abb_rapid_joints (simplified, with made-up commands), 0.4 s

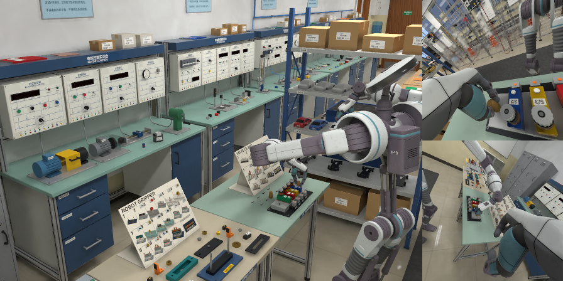R joints 108 74 -97 97 125 -72 -62, 597 -400 385, 0 0 -100, 17 99 0, 22, tips 24 29 133, 25 88 135, 9 54 92. L joints 76 32 -91 90 108 -65 -79, 558 4 67, 0 0 -100, 59 81 0, 0, tips 9 -45 153, 36 -70 155, 9 -55 88. Torso joints 559. Base. Camera -1104 1653 1169, 81 -49 -34, -52 -86 0
T_ROB_R: MoveAbsJ [107.7,73.8,-96.6,97.2,124.8,-71.9,-61.8], v10, fine, tool0;
T_ROB_R: g_MoveTo 21.6;
T_ROB_R: Set_thumb [24.5,29.1,132.9];
T_ROB_R: Set_index [25.1,87.6,134.6];
T_ROB_R: Set_middle [8.7,54.5,92.5];
T_ROB_L: MoveAbsJ [75.9,32.4,-91.4,89.7,107.7,-64.7,-79.0], v10, fine, tool0;
T_ROB_L: g_MoveTo 0.0;
T_ROB_L: Set_thumb [8.7,-45.0,153.0];
T_ROB_L: Set_index [36.2,-70.2,155.4];
T_ROB_L: Set_middle [9.0,-55.1,88.0];
Set_torso [559.2];
Set_base [0.0,0.0,0.0];

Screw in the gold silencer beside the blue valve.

T_ROB_R: MoveAbsJ [107.8,73.8,-96.5,97.3,124.8,-71.9,-61.7], v10, fine, tool0;
T_ROB_R: g_MoveTo 21.9;
T_ROB_R: Set_thumb [24.5,29.0,132.8];
T_ROB_R: Set_index [25.0,87.6,134.5];
T_ROB_R: Set_middle [8.7,53.8,92.2];
T_ROB_L: MoveAbsJ [75.9,32.4,-91.4,89.7,107.7,-64.6,-79.1], v10, fine, tool0;
T_ROB_L: g_MoveTo 4.0;
T_ROB_L: Set_thumb [7.7,-38.7,153.1];
T_ROB_L: Set_index [37.6,-74.9,155.5];
T_ROB_L: Set_middle [9.0,-55.1,87.3];
Set_base [0.1,-0.1,0.0];
